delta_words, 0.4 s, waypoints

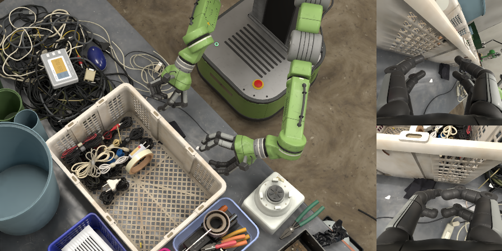R -69 1723 834, -46 68 -57, -78 0 63, 0, tips 0 0 147, 18 11 108, -18 11 108, -18 -11 108. L 80 1704 663, -93 38 0, -31 -77 56, 60, tips 18 38 147, 18 -38 147, -18 -38 146, -18 38 146. Camera 1795, 1 91 41, 100 -1 0

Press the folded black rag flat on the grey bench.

R right 30 down 12 near 63 cw 1t501500500i500500500m500500500r500500500 L right 0t500500500i500500500m500500500r500500500
